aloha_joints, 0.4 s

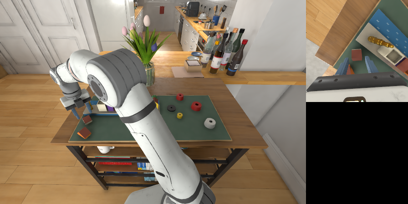R joints -37 30 84 0 66 9, 529 351 72, 0 0 -100, 46 -89 0, 50. Torso joints 455. Base. Head -15 42. Camera 4 128 553, 72 -19 -67, -26 -97 0
[-0.643, 0.522, 1.473, -0.001, 1.143, 0.165, 0.46, 0.455, 0.000, 0.000, 0.000, -0.263, 0.732]

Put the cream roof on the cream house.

[-0.644, 0.554, 1.521, -0.001, 1.062, 0.181, 0.46, 0.455, 0.000, 0.000, 0.000, -0.263, 0.732]
